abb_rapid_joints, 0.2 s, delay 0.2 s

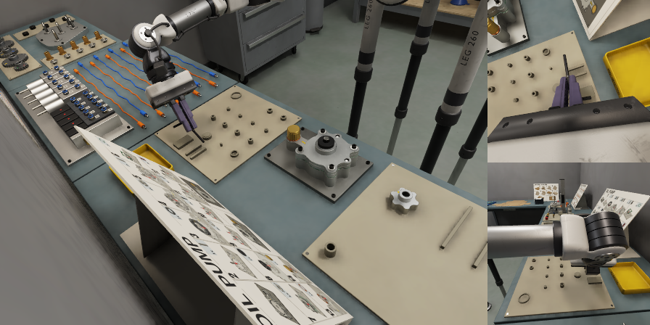R joints 64 85 -91 80 -56 81 -83, 777 -99 57, -4 64 -77, 100 8 1, 5. Torso joints 581. Base. Camera 923 521 527, -28 -65 -71, -85 51 -13
MoveAbsJ [63.8,84.8,-90.7,79.6,-55.8,81.0,-82.6], vmax, fine, tool0;
g_MoveTo 4.7;
Set_torso [581.3];
Set_base [0.0,0.0,0.0];

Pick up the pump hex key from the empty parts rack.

MoveAbsJ [64.4,92.8,-92.9,87.6,-63.4,80.3,-78.4], vmax, fine, tool0;
g_MoveTo 0.1;
